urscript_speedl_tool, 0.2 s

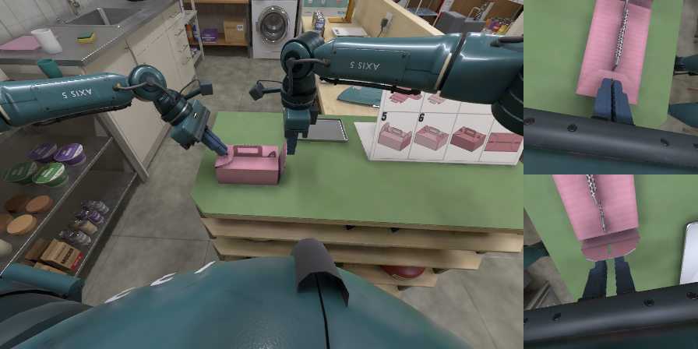R 71 350 391, 0 100 0, 4 0 100, 13. L -103 366 399, 59 81 -2, -4 1 -100, 2. Base. Head 12 49. Camera 1331, 0 76 65, 100 0 0

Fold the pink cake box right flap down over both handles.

speedl(in_tool([0.045, -0.002, -0.001, 0.00, 0.00, 0.00]), a=5) # right
rq_move(226) # right
speedl(in_tool([0.000, 0.000, 0.000, 0.00, 0.00, 0.00]), a=5) # left
rq_move(247) # left
set_base([0.000, 0.000, 0.00])
set_head([0.00, 0.00])
